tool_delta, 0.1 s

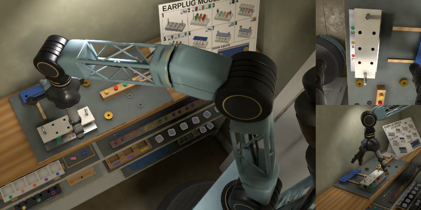R -170 973 523, 0 100 1, -52 -1 85, 152, tips 0 -91 176, 30 125 157, 0 89 179, -30 123 158. Camera 1108, 11 86 50, 99 -12 0

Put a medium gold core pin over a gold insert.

R491503500500500500490t500509500i500499500m500491499r500502498
